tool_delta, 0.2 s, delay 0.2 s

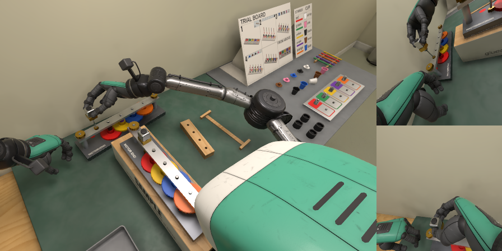R -254 466 451, -61 54 -57, -67 3 74, 19, tips 15 28 124, 23 61 126, 7 62 125, -10 43 56, -22 42 51. L -329 562 320, 0 100 0, -26 0 -96, 32, tips 15 -23 124, 23 -70 125, 6 -70 126, -10 -41 66, -22 -40 59. Base. Camera 621, 6 75 66, 100 -8 0

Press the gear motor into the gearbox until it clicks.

R497499501500500500485t506535485i497479491m499487494r500500500l501499501 L500500500500500500501t500500500i501499500m500500500r500500499l500500500
